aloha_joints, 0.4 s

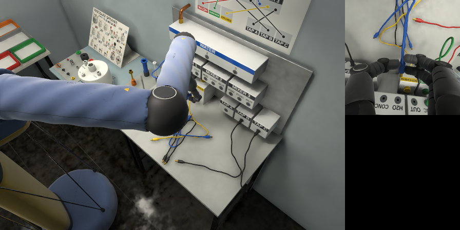R joints 86 51 -103 98 -69 -9 32, 791 -363 1015, 12 3 -99, -23 97 0, 7, tips 0 -17 158, 15 11 160, -15 15 160. Torso joints 921. Base. Camera 255 -969 1961, 35 49 -80, 76 -64 -6
[1.504, 0.898, -1.797, 1.704, -1.197, -0.149, 0.559, 0.05, 0.000, -0.017, 0.158, 0.015, 0.011, 0.160, -0.015, 0.015, 0.160, 0.921, 0.000, 0.000, 0.000]

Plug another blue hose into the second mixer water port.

[1.504, 0.870, -1.782, 1.678, -1.218, -0.148, 0.646, 0.00, 0.000, -0.011, 0.155, 0.015, 0.005, 0.156, -0.015, 0.009, 0.157, 0.921, 0.000, 0.000, 0.000]
